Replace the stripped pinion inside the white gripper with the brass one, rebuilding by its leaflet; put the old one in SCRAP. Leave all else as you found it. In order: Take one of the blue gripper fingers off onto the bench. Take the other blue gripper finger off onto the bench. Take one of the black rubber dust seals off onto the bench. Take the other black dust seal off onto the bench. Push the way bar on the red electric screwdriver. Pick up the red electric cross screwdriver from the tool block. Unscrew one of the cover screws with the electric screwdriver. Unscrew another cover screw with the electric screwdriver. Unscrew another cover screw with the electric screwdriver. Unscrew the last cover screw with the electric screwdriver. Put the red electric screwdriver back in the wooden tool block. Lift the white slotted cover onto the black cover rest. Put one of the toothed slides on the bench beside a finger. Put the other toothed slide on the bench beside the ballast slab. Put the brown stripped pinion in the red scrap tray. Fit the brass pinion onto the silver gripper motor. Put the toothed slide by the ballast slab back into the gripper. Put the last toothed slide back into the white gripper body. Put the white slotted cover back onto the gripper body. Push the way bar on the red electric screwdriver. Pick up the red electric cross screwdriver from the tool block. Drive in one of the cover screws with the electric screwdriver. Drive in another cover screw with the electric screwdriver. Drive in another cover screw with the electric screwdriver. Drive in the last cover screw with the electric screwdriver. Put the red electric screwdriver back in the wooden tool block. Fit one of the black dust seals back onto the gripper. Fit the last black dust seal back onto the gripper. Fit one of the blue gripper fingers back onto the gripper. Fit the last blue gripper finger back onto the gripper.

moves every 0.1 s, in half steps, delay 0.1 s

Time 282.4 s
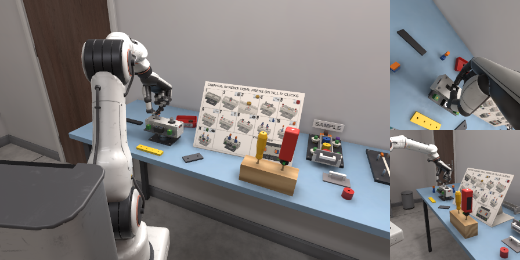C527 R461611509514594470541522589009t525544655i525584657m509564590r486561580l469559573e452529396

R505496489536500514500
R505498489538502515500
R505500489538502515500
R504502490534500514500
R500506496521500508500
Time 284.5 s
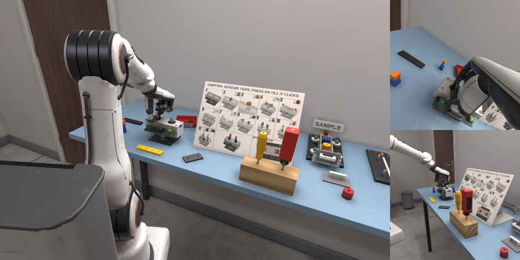C527 R460618509499600508540493592009t524544655i525585658m509564589r486561579l468559572e456522374

Rt501498500i500502499
Rt501497500i500503500
Rt500496500i500503500
Rt499492500i499510500m500498507r500497504l501498505
Rm500497510r500496506l501499505
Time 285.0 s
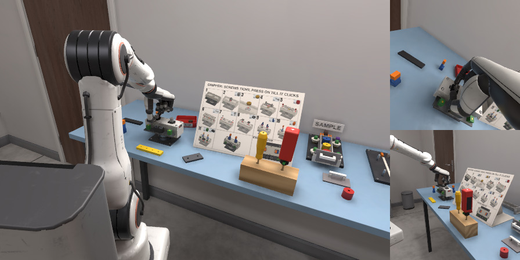C527 R460618509499600508540493592014t525541655i525588657m509564590r486561580l468559573e456522374

Rm500498511r500499507l501499506
Rt499498500i500501499m500500508r500499505l501500502
Rm500501505l502497505
Rm500501503r500500503
Rm500500502r500500503l501498504
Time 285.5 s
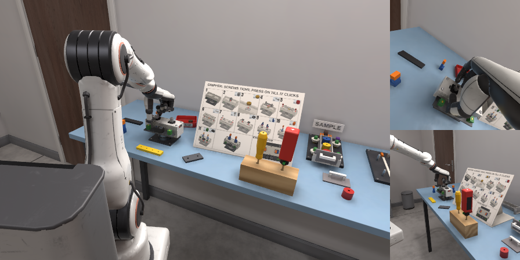C527 R460618509499600508540493592023t524534655i524596656m509562603r486557588l469557580e456522374

Rt500501500r500500503l500500502
Rr500500503l500500502
R501488498t500503500i500499500r500500503
R501470498t500505499i500497499m500500498r499500500l500501499
R498456499t501507498i501495498m500499495r500500496l501501496
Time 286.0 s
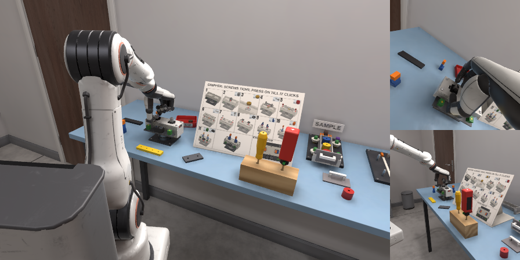C527 R460615509499600508540493592020t524537655i524595656m509562605r486557593l470555584e456522373

R493454500t500501500i499501500m500500501r500500501l501500500
R473466504502502504500i499502501l500500502
R446480510504502509500m500501503
R422498514504502509500l500500501
R411508517505502510500
